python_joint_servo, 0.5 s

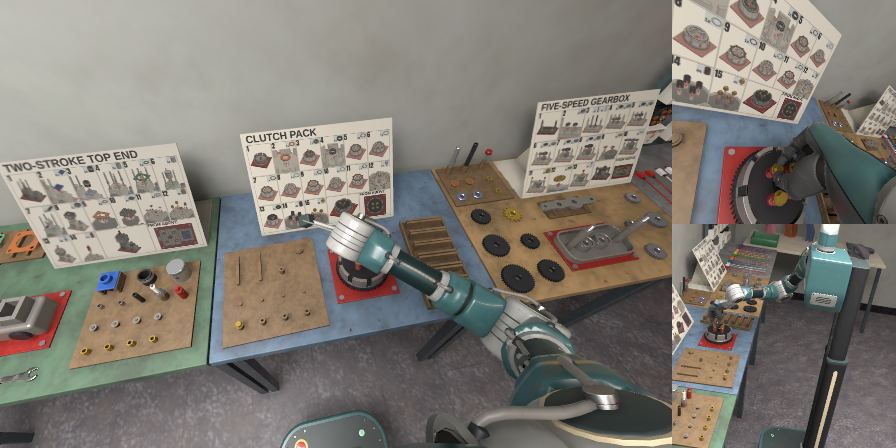R joints 25 32 -47 109 3 -95 79, 505 -144 904, 1 1 -100, 83 -55 0, 1, tips 14 35 124, 17 57 125, 7 45 62, -10 42 56, -22 42 51. Torso joints 814. Base. Head -11 53. Camera 125 -19 1527, 59 -11 -80, -19 -98 0
arm.servo_j([0.436, 0.564, -0.823, 1.910, 0.058, -1.660, 1.384])
arm.gripper.move(0.001)
arm.move_thumb(0.014, 0.035, 0.124)
arm.move_index(0.017, 0.057, 0.125)
arm.move_middle(0.007, 0.045, 0.062)
arm.move_ring(-0.010, 0.042, 0.056)
arm.move_little(-0.022, 0.042, 0.051)
torso.move(0.814)
base.move(0.000, 0.000, 0.000)
head.move(-0.192, 0.924)

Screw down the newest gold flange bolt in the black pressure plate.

arm.servo_j([0.446, 0.431, -0.786, 1.826, -0.049, -1.877, 1.569])
arm.gripper.move(0.000)
arm.move_thumb(0.018, 0.047, 0.121)
arm.move_index(0.018, 0.048, 0.122)
arm.move_ring(-0.010, 0.043, 0.056)
arm.move_little(-0.021, 0.041, 0.051)
